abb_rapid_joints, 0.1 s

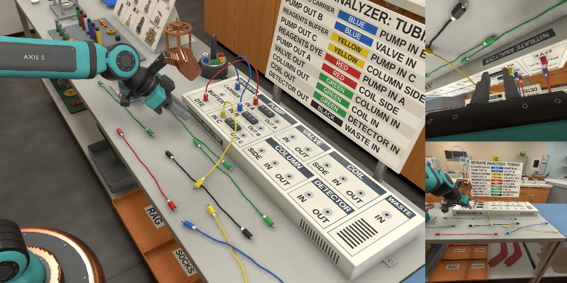R joints 6 -16 126 -28 33 40, 602 -115 117, 59 -32 -74, 47 88 -1, 24. Camera 105 -848 769, 48 59 -65, 78 -63 0
MoveAbsJ [6.0,-16.1,125.7,-28.3,33.4,40.3], vmax, fine, tool0;
g_MoveTo 23.7;

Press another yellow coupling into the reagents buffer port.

MoveAbsJ [10.6,-17.1,124.5,-10.3,39.5,16.6], vmax, fine, tool0;
